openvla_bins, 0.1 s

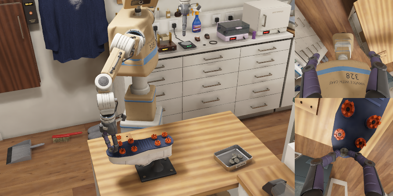R -155 216 1439, 4 87 50, 60 38 -70, 17, tips 0 -17 145, 0 17 146. L 211 -391 1895, 4 87 50, -14 50 -85, 126, tips 0 75 146, 0 -74 147. Base. Camera 1880, -4 -87 -50

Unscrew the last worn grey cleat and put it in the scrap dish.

128 128 128 126 122 124 5 128 128 128 128 128 128 128 128 128 128 128 128 255 128 128 128 128 128 128 128 128 128
